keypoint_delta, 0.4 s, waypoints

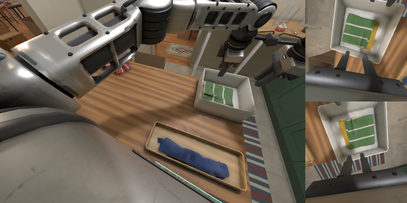R 436 287 312, -4 99 16, 38 -13 92, 25. L 309 286 382, 18 97 16, -34 21 -92, 40. Base. Head 29 54. Camera 1339, 0 81 58, 100 0 0

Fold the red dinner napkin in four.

R500501500 L361504527519497514463497520 B500500500
